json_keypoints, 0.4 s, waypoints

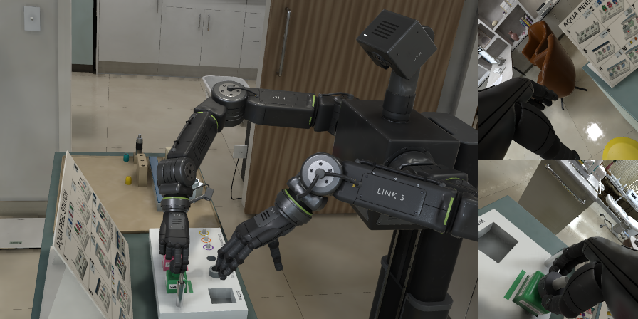R 524 52 102, 1 -2 -100, 7 100 -2, 25, tips 11 19 104, 21 56 105, 6 58 105, -9 36 47, -19 35 43. L 452 344 290, 0 0 -100, -100 0 0, 81, tips 13 10 103, 18 -89 104, 3 -90 105, -11 -90 102, -24 -88 86. Base. Camera 709 1143 836, -24 -89 -39, -97 21 11
{"right": {"points": [523.1, 53.8, 221.9, 522.5, 29.2, 102.3, 525.5, 74.3, 101.6], "thumb": [11.4, 19.4, 104.1], "index": [20.8, 56.5, 105.0], "middle": [6.1, 58.1, 104.7], "ring": [-8.9, 36.3, 46.9], "little": [-18.6, 35.4, 43.1]}, "left": {"points": [452.6, 344.2, 410.0, 402.1, 344.0, 290.0, 502.7, 344.0, 289.9], "thumb": [12.6, 10.3, 103.3], "index": [17.7, -89.0, 104.3], "middle": [3.3, -89.5, 105.3], "ring": [-10.6, -90.1, 102.1], "little": [-23.7, -87.9, 85.7]}, "base": [0.0, 0.0, 0.000]}

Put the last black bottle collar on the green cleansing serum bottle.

{"right": {"points": [523.0, 52.2, 219.8, 515.3, 39.8, 99.7, 532.8, 64.9, 99.9], "thumb": [14.0, 38.3, 99.1], "index": [18.7, 49.3, 103.0], "middle": [5.4, 48.1, 101.2], "ring": [-9.1, 36.6, 46.8], "little": [-18.2, 34.9, 43.0]}, "left": {"points": [453.5, 344.4, 409.4, 402.9, 344.1, 289.5, 503.5, 344.2, 289.3]}, "base": [0.2, 0.1, 0.000]}
